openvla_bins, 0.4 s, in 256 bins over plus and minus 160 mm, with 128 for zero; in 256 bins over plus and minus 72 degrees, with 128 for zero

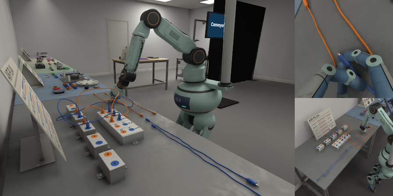R -253 13 1224, -55 60 58, 61 76 -21, 18, tips 0 29 102, 12 1 144, -11 1 144. Base. Camera 390, 1 -95 -30

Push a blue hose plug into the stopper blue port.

128 128 128 128 128 128 6 128 128 128 128 128 128 128 128 128 128 128 128
